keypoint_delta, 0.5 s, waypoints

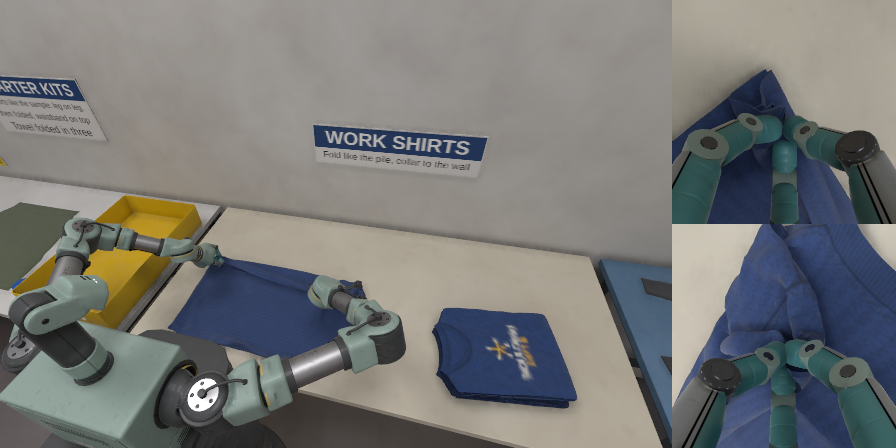R -37 995 745, 14 82 55, -21 57 -79, 0, tips 0 -5 148, 6 4 149, -10 5 148. L -524 1004 955, 16 79 59, 20 -61 76, 3, tips 0 8 148, 8 -5 147, -10 -5 147. Base. Camera 1045, -3 66 75, 100 4 0

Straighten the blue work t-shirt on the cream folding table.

R496510500505487518497511485t500521487i475486481m526486482 L502508498501494506497504493t500480488i478513485m522512485 B500500500
